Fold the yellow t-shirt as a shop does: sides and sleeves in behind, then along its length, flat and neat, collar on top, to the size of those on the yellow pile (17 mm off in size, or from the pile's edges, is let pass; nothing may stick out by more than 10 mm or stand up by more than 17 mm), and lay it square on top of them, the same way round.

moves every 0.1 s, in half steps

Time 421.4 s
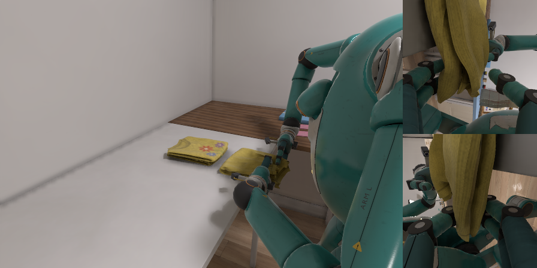C522 R572615451456535417514594531002t500487647i512506648m488506648e619529526 L556610426544524587514403519047t500531645i512467646m488467646e554588306

L497514495502500495500t500490500i500512500m500512500
L498514496t500494501i500511501m500511501
L498514496t500490501i500511501m500511501
L499512498498500501500t500495499i500503499m500503499
L500510500t500485495i500510497m500510497
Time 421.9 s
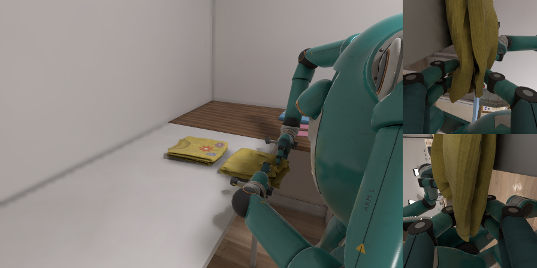C522 R572615451456535417514594531002t500487647i512506648m488506648e619529526 L555614426545523587512403519024t500520645i512479646m488480646e556588306

L500508500496500502500t500477490i500518493m500517493
Lt500478491i500518494m500518494
L499502498
Lt500489496i500512497m500511497
Lt500489495i500512496
Lt500488495m500511496
Lt500487494i500513495m500512495
hold
Lt500486493m500513495
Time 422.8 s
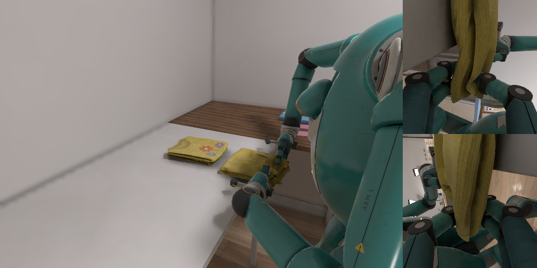C522 R572615451456535417514594531002t500487647i512506648m488506648e619529526 L555615425545524586513403520001t500507642i512488645m488489644e556588306

Li500514494
hold
R500494500495500496500 L498496501497500495500
R498486501491500487500 L497488504495500487500
R495480503485500481500 L497482504493500479500
R493476504484500477500 L495478503491500473500
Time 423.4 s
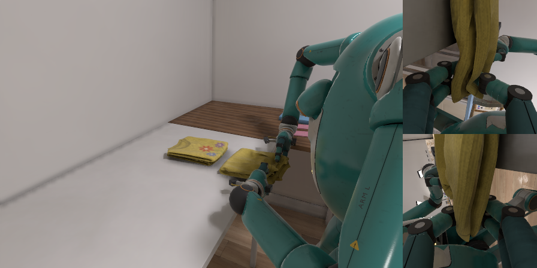C522 R572613451458533415522594525002t500487647i512506648m488506648e616526526 L555613426547523585504403524001t500507642i512488645m488490645e554588307

R493474504483500475500 L493476504488500472500
R492472506480502474500 L491476505487500471500
R490472507480502474500 L490474503489500470500
R488470506479502473500 L488472504488500468500
R485466506479502473500 L488470506488498468500
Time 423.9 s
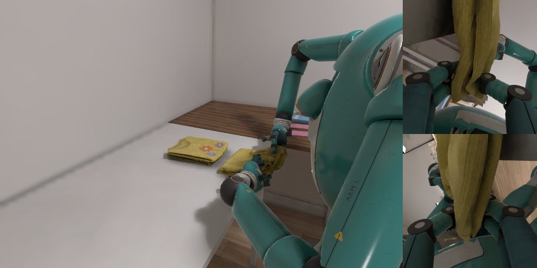C522 R569605452464526410545589508002t500487647i512506647m488506648e610520525 L553606427552519583478409535001t500507642i512489645m488490645e547586308

R483466507479502473500e492484497 L487468509488498468500
R482464509479502473500e498486501 L485468510488498468500
R483464511479504473500e498486501 L482466509489498470500
R479464511479506473500e501488502 L480466510491498469500
R473460514480506474500e503486501 L477462512491496469500
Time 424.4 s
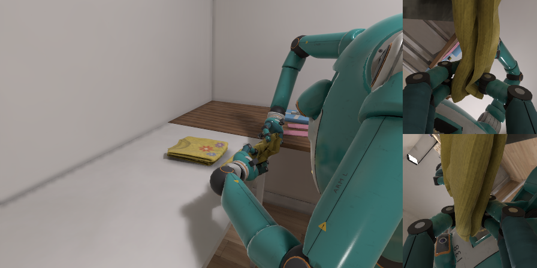C522 R564594455466516407567573488002t500487647i512506647m488506648e608516524 L548596430555511582450426544000t500507642i512489645m488490645e541584311

R473464517480504474500e496486497 L475466513489496470500
R473464517480504474500e496486497 L473464514489496470500
R473464517481506476500e505490502 L472466515490496472500
R471466517483508475500e508492503 L471468517490496472500
R471466517483508475500 L472468519490494472500
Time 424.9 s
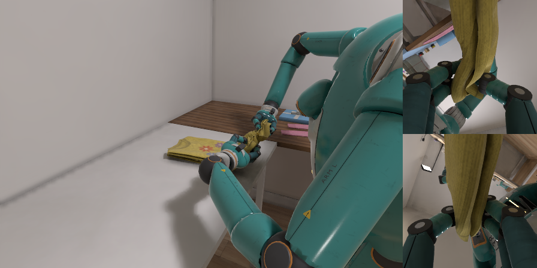C522 R556584460464507407581552473002t500487647i512506647m488506648e609513524 L540586434554505584430447549000t500507642i512489645m488490645e535581315

R471464517483508475500 L471466517490494472500
R471466517483508475500e508492503 L470468516489494474500
R468466521484510477500e513494504 L470468516490494476500
R467470524484510479500e505492502 L471468517490494476500
R467470519485508481500e503490501 L470468520492494477500
